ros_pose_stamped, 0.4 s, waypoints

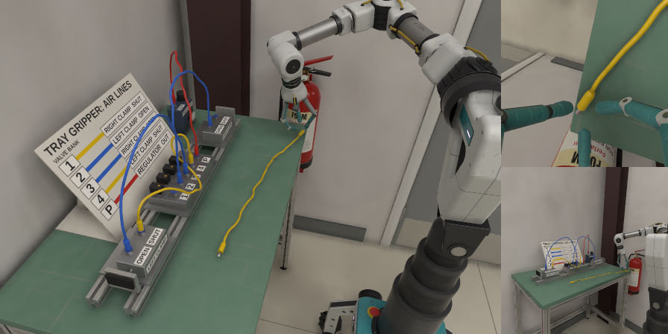R 459 -398 45, -16 -33 -93, 96 -27 -7, 30, tips 0 -22 199, 18 11 199, -19 11 200. Camera 330 738 740, 21 -76 -62, -96 -27 1
pose: {position: {x: 0.4589, y: -0.3982, z: 0.0446}, orientation: {x: 0.778, y: 0.600, z: -0.168, w: 0.084}}
gripper: {position: 0.0302}
thumb: {thumb_x: 0.0000, thumb_y: -0.0216, thumb_z: 0.1993}
index: {index_x: 0.0185, index_y: 0.0109, index_z: 0.1994}
middle: {middle_x: -0.0186, middle_y: 0.0106, middle_z: 0.1996}

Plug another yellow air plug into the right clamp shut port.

pose: {position: {x: 0.4576, y: -0.4013, z: 0.0094}, orientation: {x: 0.777, y: 0.599, z: -0.173, w: 0.086}}
gripper: {position: 0.0116}
thumb: {thumb_x: 0.0000, thumb_y: -0.0178, thumb_z: 0.1983}
index: {index_x: 0.0147, index_y: 0.0088, index_z: 0.1982}
middle: {middle_x: -0.0140, middle_y: 0.0075, middle_z: 0.1984}
